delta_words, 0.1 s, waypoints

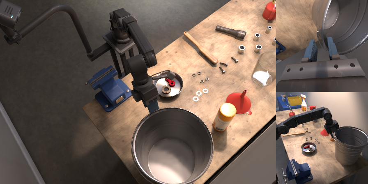R -34 780 381, 19 92 -34, 46 -39 -80, 30. Camera 1067, -9 87 49, 99 10 0

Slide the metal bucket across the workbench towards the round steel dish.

R right 1 down 14 near 6 tipaway 0
